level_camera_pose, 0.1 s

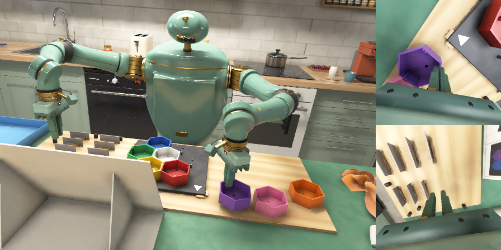R -407 415 764, 1 100 0, -13 0 -99, 14. L 150 475 630, 0 100 0, -35 0 94, 2. Base. Camera 531, 3 42 91, 100 -6 0
R398604441501600500487500401014 L537619407500600500465500594002 B500500500

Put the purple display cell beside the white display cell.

L536615409501600500488500599000
